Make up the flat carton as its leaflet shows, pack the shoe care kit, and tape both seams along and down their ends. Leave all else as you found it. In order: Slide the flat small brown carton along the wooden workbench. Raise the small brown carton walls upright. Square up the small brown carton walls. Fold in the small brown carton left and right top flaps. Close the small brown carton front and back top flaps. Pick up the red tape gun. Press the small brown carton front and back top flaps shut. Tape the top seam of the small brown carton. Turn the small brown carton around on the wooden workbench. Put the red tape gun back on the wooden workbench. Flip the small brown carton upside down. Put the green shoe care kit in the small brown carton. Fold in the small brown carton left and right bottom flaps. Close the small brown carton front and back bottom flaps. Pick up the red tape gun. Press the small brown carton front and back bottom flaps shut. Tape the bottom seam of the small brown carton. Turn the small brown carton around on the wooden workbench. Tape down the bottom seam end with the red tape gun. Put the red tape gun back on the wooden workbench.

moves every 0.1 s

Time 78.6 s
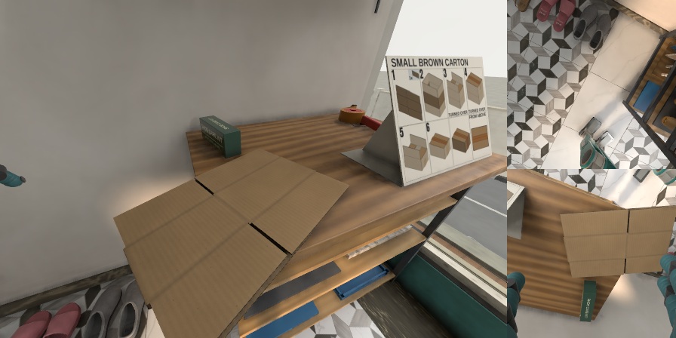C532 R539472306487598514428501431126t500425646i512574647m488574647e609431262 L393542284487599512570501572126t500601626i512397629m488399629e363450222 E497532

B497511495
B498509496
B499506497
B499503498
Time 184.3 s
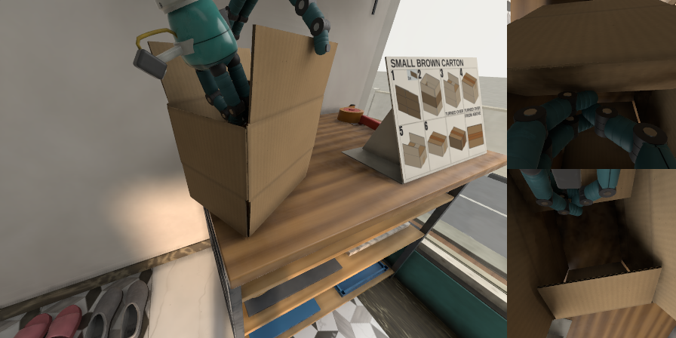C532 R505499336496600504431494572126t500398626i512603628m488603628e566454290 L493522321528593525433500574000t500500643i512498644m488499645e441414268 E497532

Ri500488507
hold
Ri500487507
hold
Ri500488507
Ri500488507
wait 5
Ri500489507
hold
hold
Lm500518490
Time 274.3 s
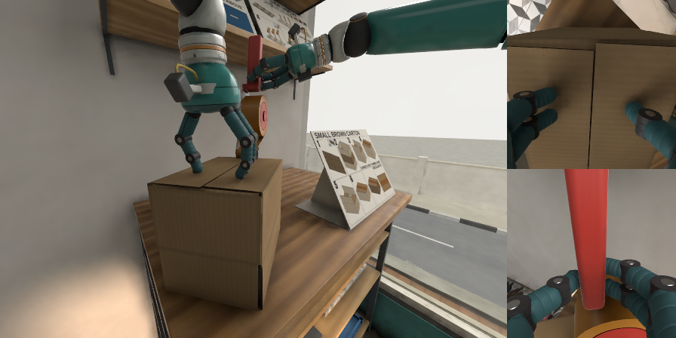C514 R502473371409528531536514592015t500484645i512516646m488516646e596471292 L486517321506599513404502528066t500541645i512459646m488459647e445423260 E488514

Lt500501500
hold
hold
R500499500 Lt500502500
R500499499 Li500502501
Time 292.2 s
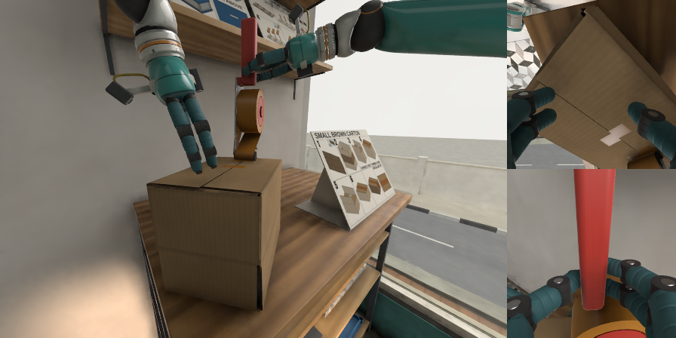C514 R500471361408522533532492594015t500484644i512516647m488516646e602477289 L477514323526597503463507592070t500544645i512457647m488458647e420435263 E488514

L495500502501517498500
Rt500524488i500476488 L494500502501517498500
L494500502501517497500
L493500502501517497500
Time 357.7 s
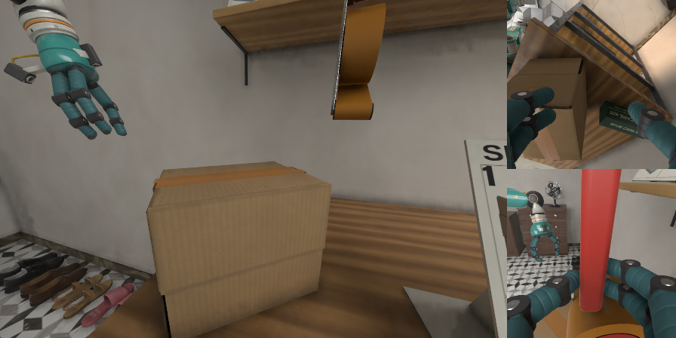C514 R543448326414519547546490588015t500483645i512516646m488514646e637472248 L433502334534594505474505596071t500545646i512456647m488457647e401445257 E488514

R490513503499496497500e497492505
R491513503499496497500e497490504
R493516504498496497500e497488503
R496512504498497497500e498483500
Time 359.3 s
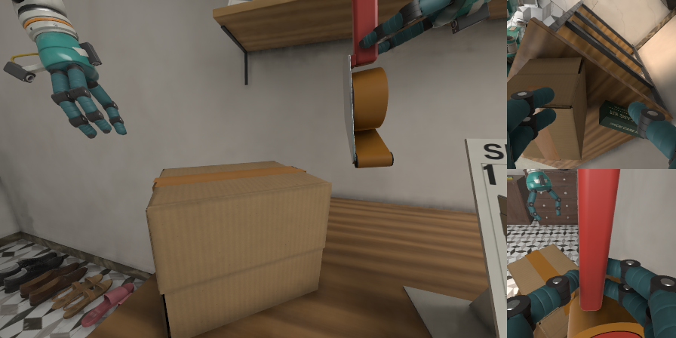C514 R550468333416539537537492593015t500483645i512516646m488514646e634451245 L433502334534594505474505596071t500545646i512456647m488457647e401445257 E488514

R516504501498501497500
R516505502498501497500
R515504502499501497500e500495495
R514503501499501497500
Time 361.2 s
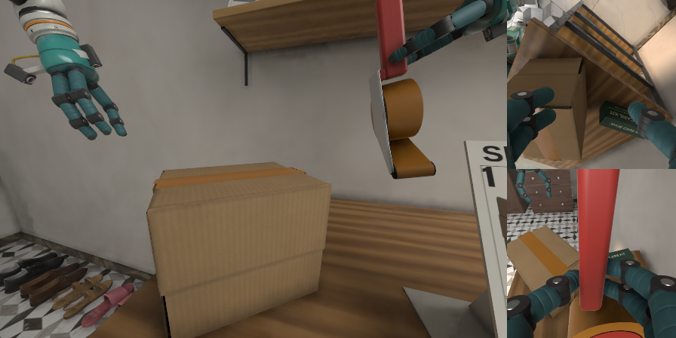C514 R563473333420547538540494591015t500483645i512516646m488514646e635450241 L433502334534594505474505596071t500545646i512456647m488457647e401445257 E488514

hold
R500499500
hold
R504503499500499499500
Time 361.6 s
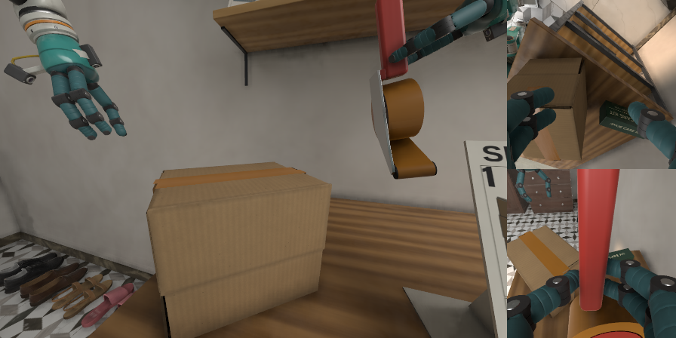C514 R563473333420547538540494591015t500483645i512516646m488514646e635450241 L433502334534594505474505596071t500545646i512456647m488457647e401445257 E488514

R516515497500496496500
R526526495501494494500
R529529493501494494500
R529528492500494494500
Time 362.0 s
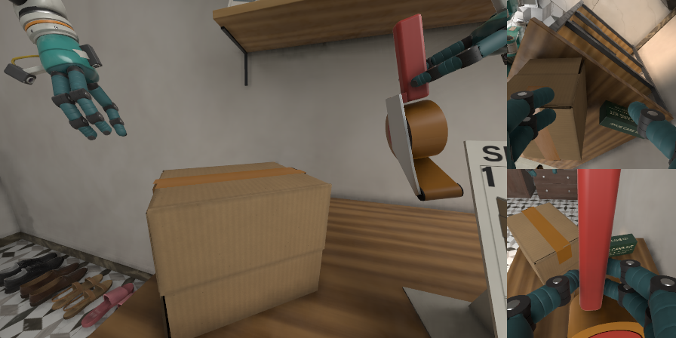C514 R573484331421553532532491594015t500483645i512516646m488514646e635450239 L433502334534594505474505596071t500545646i512456647m488457647e401445257 E488514

R529529492500494493500
R528529493500494493500
R528529493500493494500
R530528494500492493500
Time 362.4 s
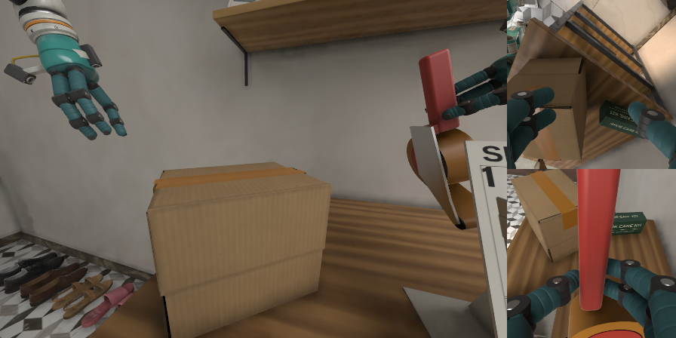C514 R586497327424560524521489597015t500483645i512516646m488514646e636451239 L433502334534594505474505596071t500545646i512456647m488457647e401445257 E488514

R533528495500491492500
R536528497500490491500
R537530499500490490500i500476488
R537530499500490489500
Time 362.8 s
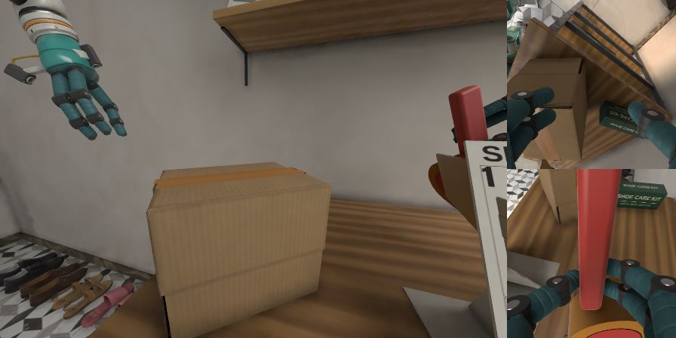C514 R602510326429570513505487599015t500483645i512515646m488514646e635454244 L433502334534594505474505596071t500545646i512456647m488457647e401445257 E488514

R538530498499489490500
R536528498500489491500
R531523499501491491500
R526517499501493492500
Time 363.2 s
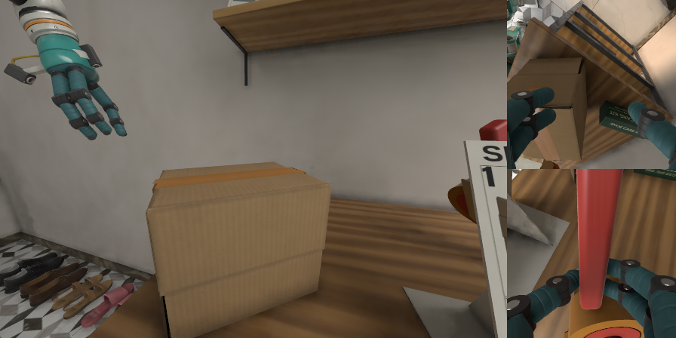C514 R617522325438578503489488599015t500483645i512515646m488514646e634460252 L433502334534594505474505596071t500545646i512456647m488457647e401445257 E488514

R523512499501493493500
R523510499501492493500
R523509500502492493500e495505513
R521510500502492493500
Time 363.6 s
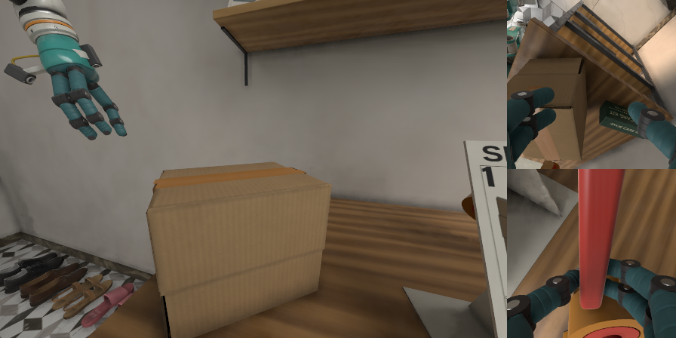C514 R627527324445583497476488596015t500483645i512515646m488514646e632464257 L433502334534594505474505596071t500545646i512456647m488457647e401445257 E488514

R517511501502492493500
R514512501502492492500
R513511501503491492500
R513509500503491492500
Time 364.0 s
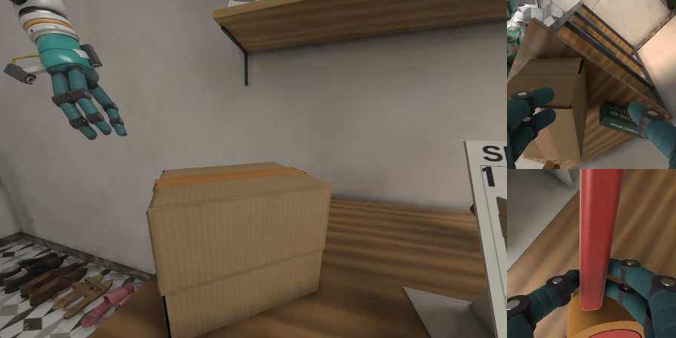C514 R633532324455589493463489592015t500483645i512516646m488514646e630466261 L433502334534594505474505596071t500545646i512456647m488457647e401445257 E488514

R513509500503492493500
R512509501503492493500
R512510501503491493500
R512511501503491493500
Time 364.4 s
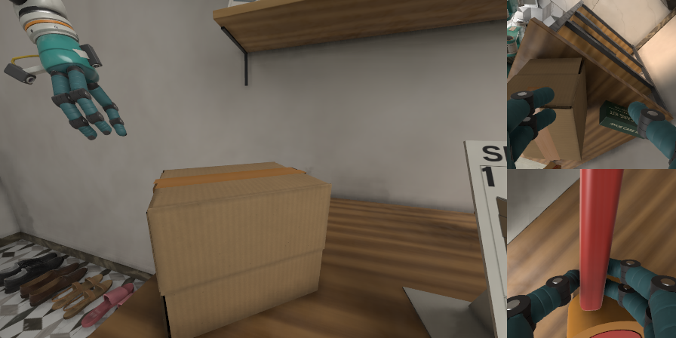C514 R639537324466594491450490586015t500483645i512516646m488514646e629467262 L433502334534594505474505596071t500545646i512456647m488457647e401445258 E488514

R512511501503492493500
R510509501502493494500
hold
R501501500501499500500
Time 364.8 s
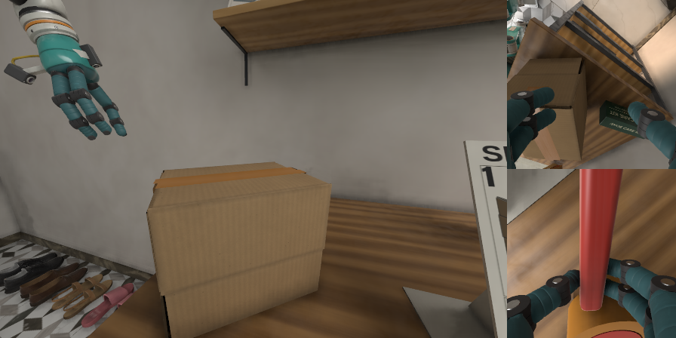C514 R642540325474596491443492582015t500483645i512516646m488514646e629468263 L433502334534594505474505596071t500545646i512456647m488457647e401445258 E488514

R500499500
hold
R501500500501498500500
R503504500502495499500
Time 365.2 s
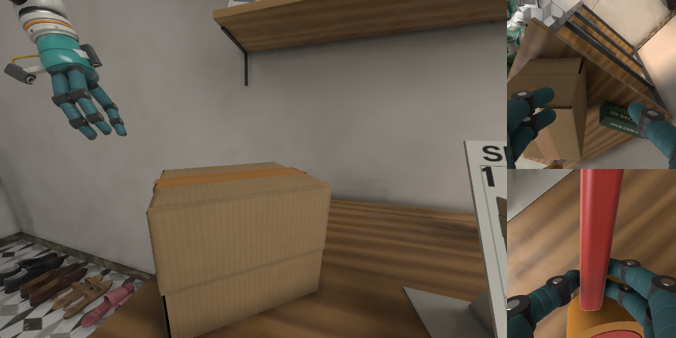C514 R643540325474596491441492580015t500483645i512516646m488514646e629468263 L433502334534594505474505596071t500545646i512456647m488457647e401445258 E488514

R505507500503493497500
R505508501504492496500
R505508500504492497500
R505508500504492497500
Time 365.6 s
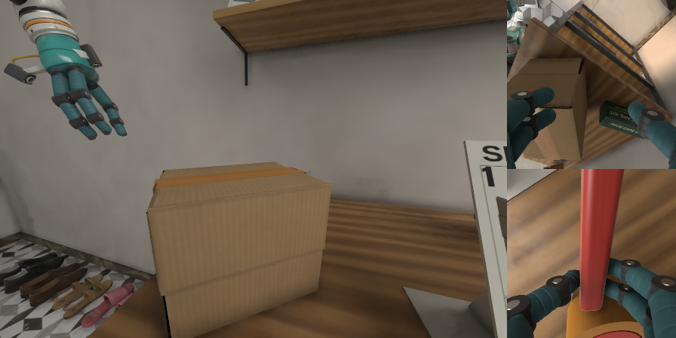C514 R645544325481598493432492573015t500483645i512516646m488514646e630468262 L433502334534594505474505596071t500545646i512456647m488457647e401445258 E488514

R506508500504492497500
R505508500503492497500
R504508500503492497500
R505509500504492496500
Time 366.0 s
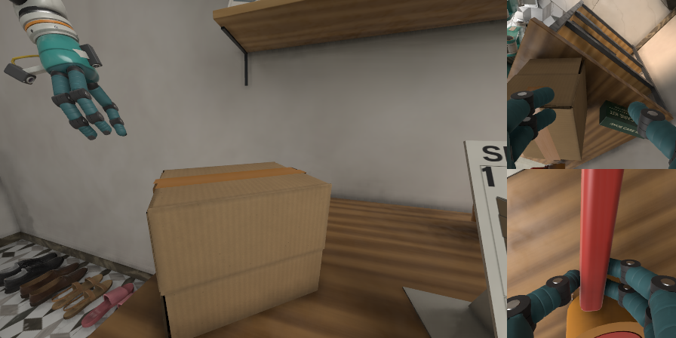C514 R648548325487599496423493564015t500483645i512516646m488514646e630468260 L433502334534594505474505596071t500545646i512456647m488457647e401445257 E488514

R505510500504493497500
R504511499504496497500
R504513499504498497500e502497497
R505515499504500497500
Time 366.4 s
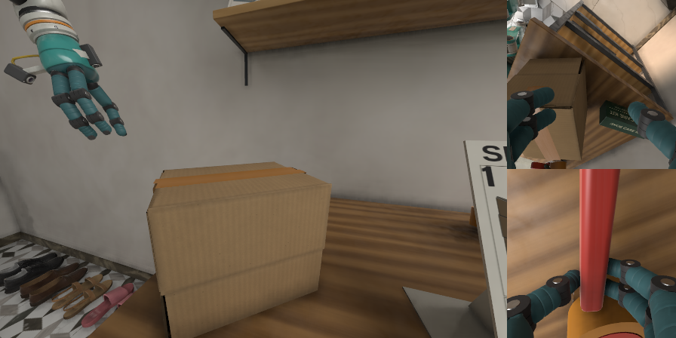C514 R650554325493600501419494559015t500483645i512516646m488515646e632468258 L433502334534594505474505596071t500545646i512456647m488457647e401445258 E488514

R505515500504500498500
R505515499504500498500
R503514500504500498500
R502514499504500497500
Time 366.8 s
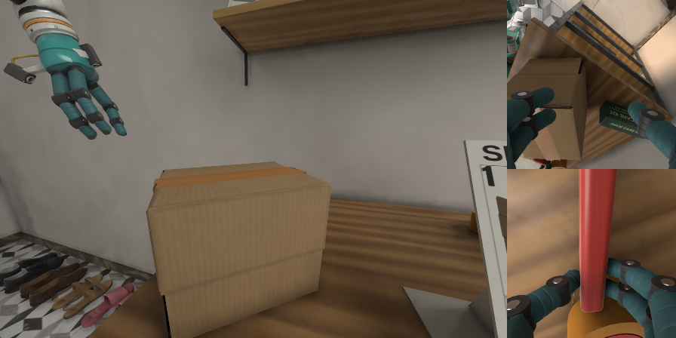C514 R652560325498600507419494559015t500483645i512516646m488515646e632468257 L433502334534594505474505596071t500545646i512456647m488457647e401445258 E488514

R500512499503500498500
hold
hold
R500500500
hold
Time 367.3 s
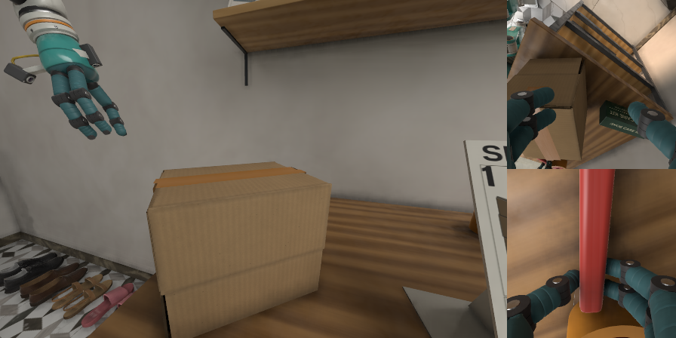C514 R652563325500600509419494559015t500483645i512516646m488514646e633469256 L433502334534594505474505596071t500545646i512456647m488457647e401445258 E488514

R500500500500500500500t500516494i500485494m500489496
Rt500503499i500497499m500498499
R500500500t500499500i500501500m500501500
R500500500499500500500t500498500i500502500m500502500
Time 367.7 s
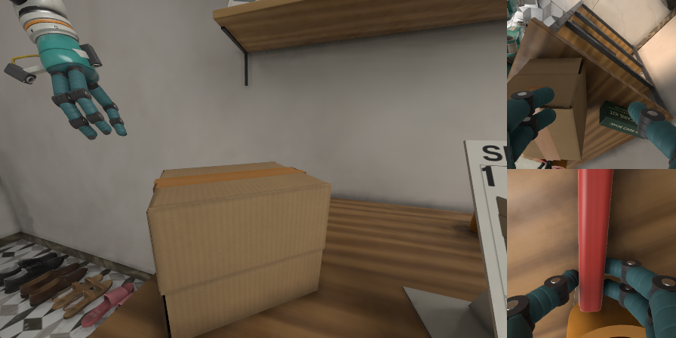C514 R652563325500600510419494559018t500481645i512517647m488515646e633469256 L433502334534594505474505596071t500545646i512456647m488457647e401445258 E488514

Rt500497500i500503500m500503500
Rt500495500i500506500m500507500
Rt500486500i500514500m500516501
Rt500485500i500516500m500517501
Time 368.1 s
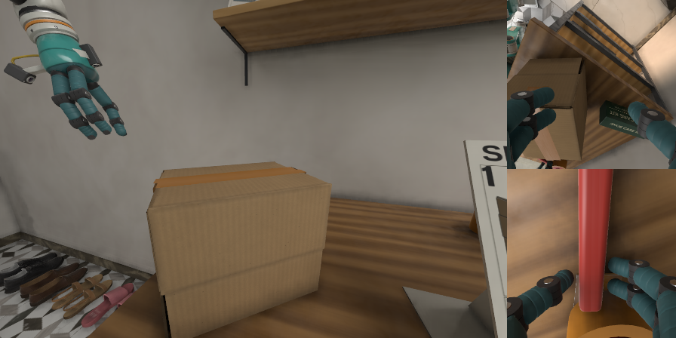C514 R652563325500600509419495559039t500471646i512527647m488526647e633469256 L433502334534594505474505596071t500545646i512456647m488457647e401445258 E488514

hold
hold
hold
hold
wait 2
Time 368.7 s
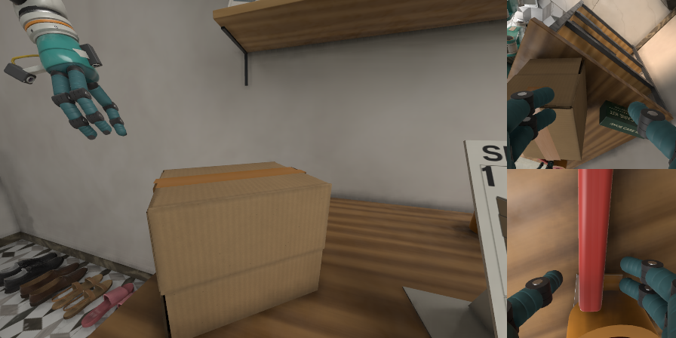C514 R652563325500600509419495559055t500463646i512536647m488535647e633469256 L433502334534594505474505596071t500545646i512456647m488457647e401445258 E488514

R500494500
R500479500
R500465500
R500461500
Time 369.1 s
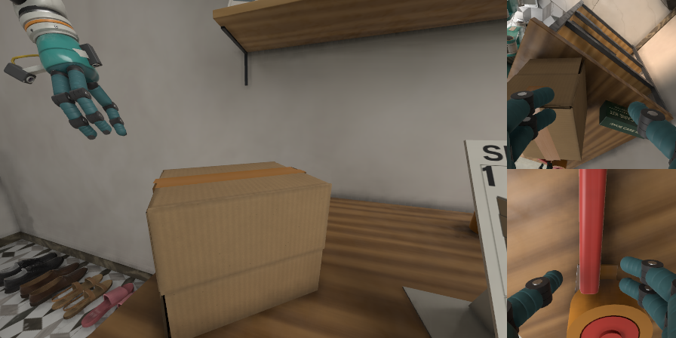C514 R652554325500600509419495559055t500463646i512536647m488535647e634465254 L433502334534594505474505596071t500545646i512456647m488457647e401445257 E488514

R500462500
R500462500
R500468500
R500482501
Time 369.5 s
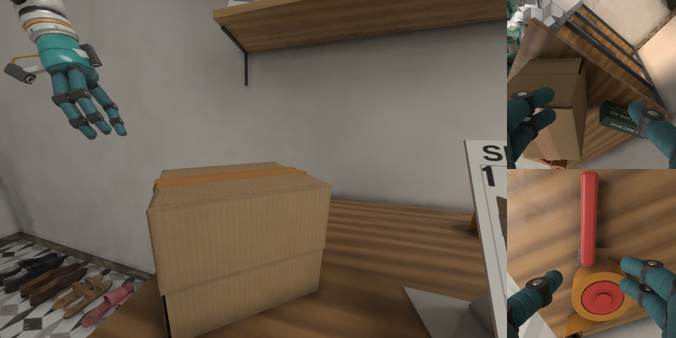C514 R652539325500600509419495559055t500463646i512536647m488535647e635459250 L433502334534594505474505596071t500545646i512456647m488457647e401445258 E488514

hold
hold
hold
hold
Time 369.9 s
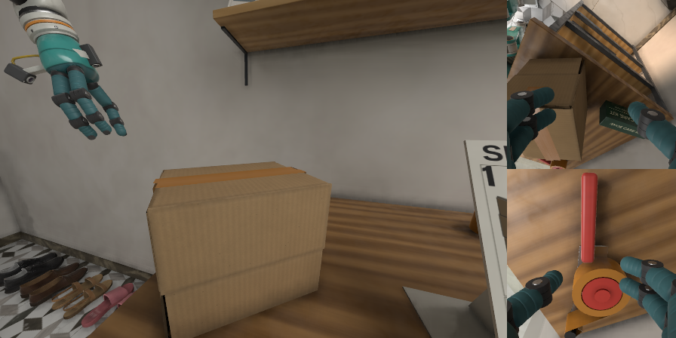C514 R652537325500600509419495559055t500463646i512536647m488535647e634459250 L433502334534594505474505596071t500545646i512456647m488457647e401445258 E488514

R490486496502502497500
R481472492505503494500
R478465490506503493500
R478467489505503493500
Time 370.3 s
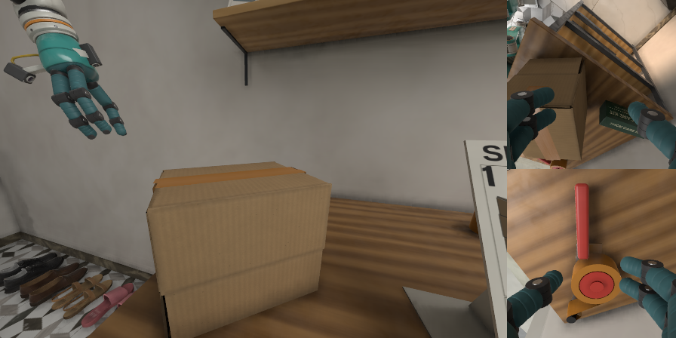C514 R646528322508599515421497561055t500463646i512536647m488535647e636453241 L433502334534594505474505596071t500545646i512456647m488457647e401445258 E488514

R478469490505504494500
R478469492505503494500
R477470491504502495500
R475471491503501497500
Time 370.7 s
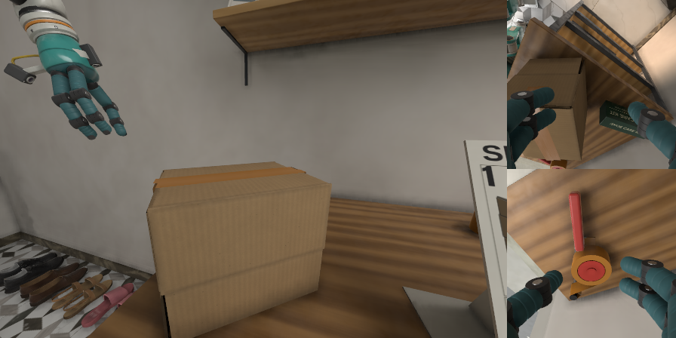C514 R636514318518596521424500564055t500463646i512536647m488535647e636448233 L433502334534594505474505596071t500545646i512456647m488457647e401445258 E488514

R474473491502500498500
R474474492502500498500
R473474492503500498500
R472473492503500498500
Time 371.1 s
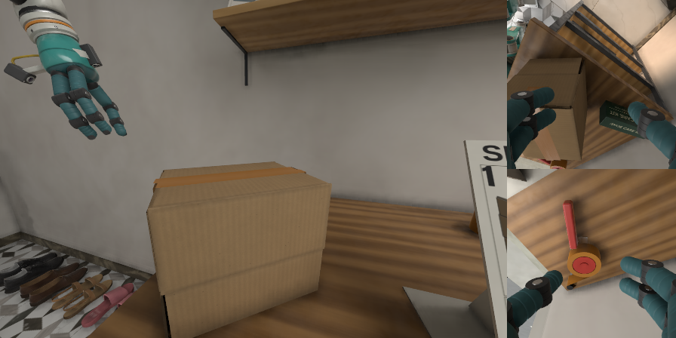C514 R624502315521594525424500565055t500463646i512536647m488535647e636446229 L433502334534594505474505596071t500545646i512456647m488457647e401445258 E488514

R473473492503500498500
R473476492502499498500
R469482491500497499500
R464488491498494501500
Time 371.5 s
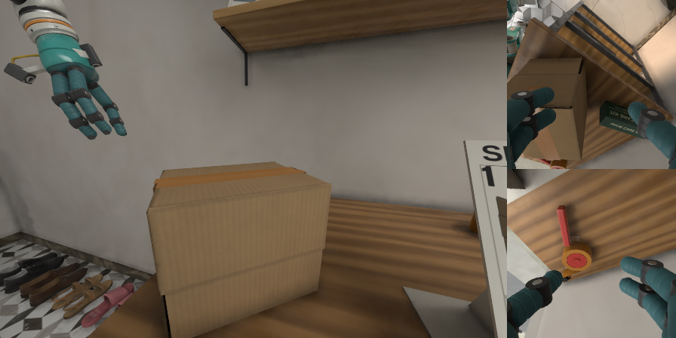C514 R612492311524593529422500563055t500463646i512536647m488535647e636446231 L433502334534594505474505596071t500545646i512456647m488457647e401445258 E488514

R463491490498493502500
R462491489498493501500
R462491490498493501500
R462492492498493502500
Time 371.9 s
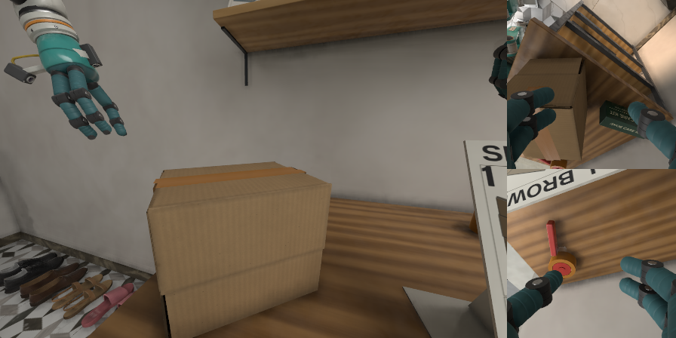C514 R595488307519594529416500555055t500463646i512536647m488535647e635447237 L433502334534594505474505596071t500545646i512456647m488457647e401445258 E488514

R463493492497493502500
R466493491497494501500e492499522
R479496494499496501500
R492498497
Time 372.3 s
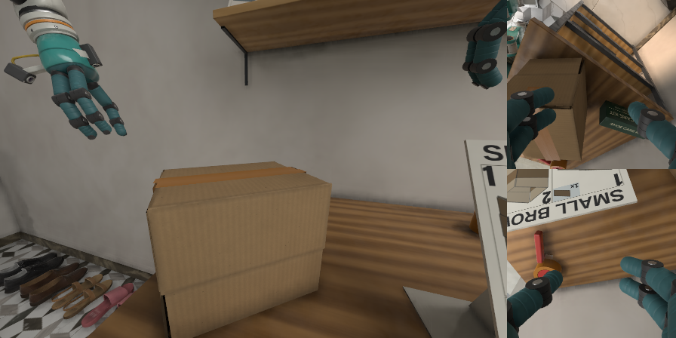C514 R582485304515595528412500547056t500463646i512536647m488535647e632447246 L433502334534594505474505596071t500545646i512456647m488457647e401445257 E488514

hold
hold
hold
hold
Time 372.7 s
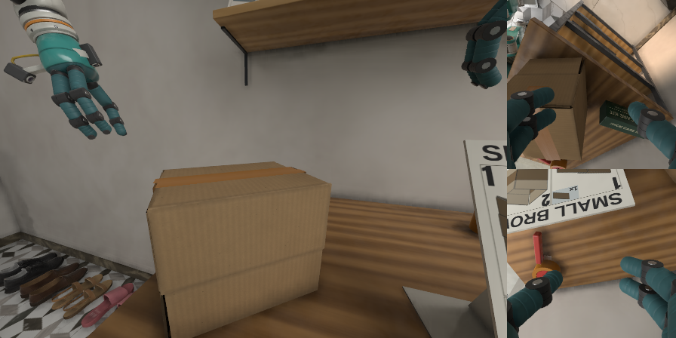C514 R581485304514595528412500547056t500463646i512536647m488535647e632447246 L433502334534594505474505596071t500545646i512456647m488457647e401445258 E488514

R500500501
hold
R500500501
hold
hold
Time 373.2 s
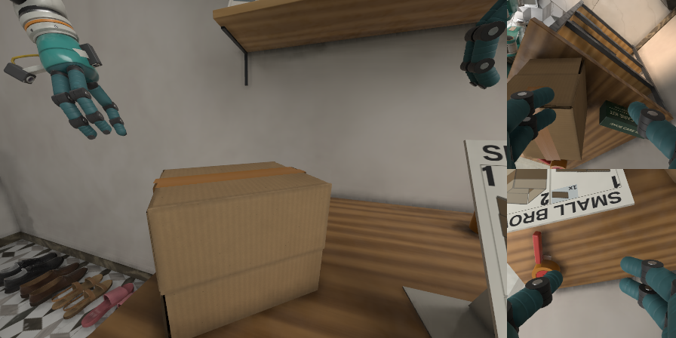C514 R581485304514595528412500547056t500463646i512536647m488535647e632447246 L433502334534594505474505596071t500545646i512456647m488457647e401445258 E488514

hold
L501501491503500493500t500495500i500505500m500505500
L501501483505499486500
L500501479506498483500t500495500i500505500m500505500
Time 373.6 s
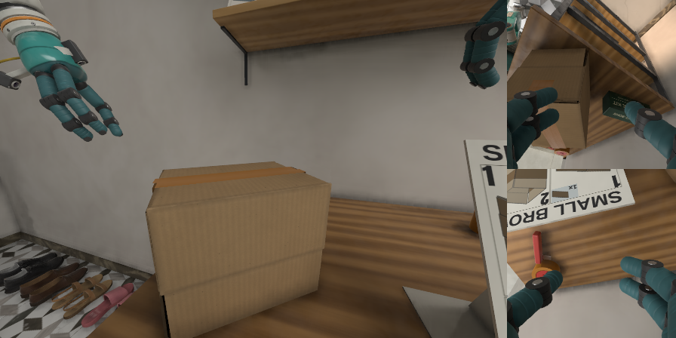C514 R581485304514595528412500547056t500463646i512536647m488535647e632447246 L433502331543590508474504596065t500542646i512459647m488460647e394446252 E488514

L500501479506499482500t500495500i500505500m500504500
L501502479506499482500t500493499i500505500m500505500
L501503479506499483500t500498500i500502500m500502500
L502502479506499483500
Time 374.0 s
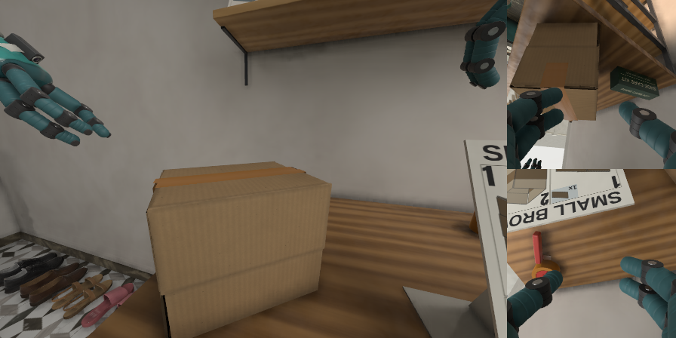C514 R581485304514595528412500547056t500463646i512536647m488535647e632447246 L434503321566573518472502596055t500536646i512464647m488465647e380452239 E488514

L502502478506499482500
L501502478506499482500
L501502479506499483500
L502502480506499483500
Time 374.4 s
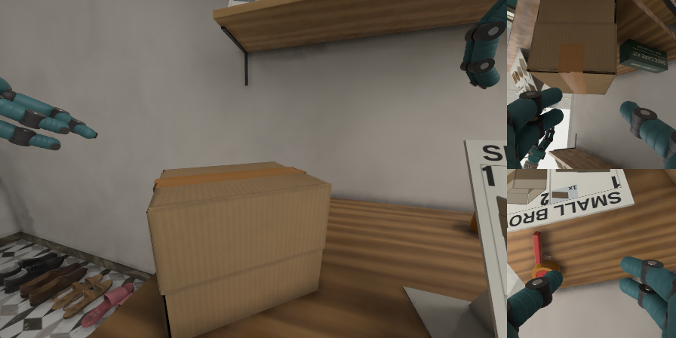C514 R581485304514595528412500547056t500463646i512536647m488535647e632447246 L435503312582551525471501596056t500537646i512464647m488465647e372459227 E488514

L502502480506499483500
L502503480506499483500
L502503480506499483500
L502502480506499483500
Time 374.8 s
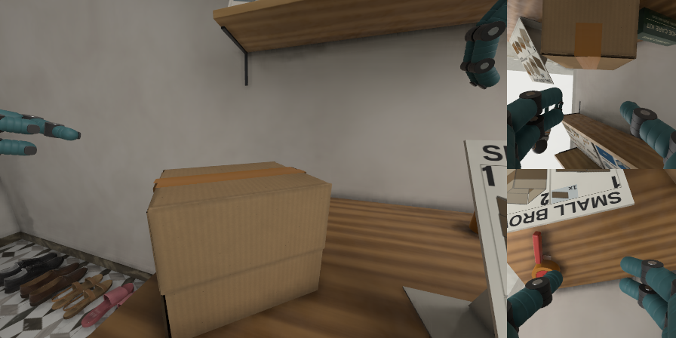C514 R581485304514595528412500547056t500463646i512536647m488535647e632447246 L436504303592527530469500595056t500537646i512464647m488465647e367465217 E488514

L502502480506500482500e495512485
L502502480506500482500
L502503483506499484500
L501502490504499490500
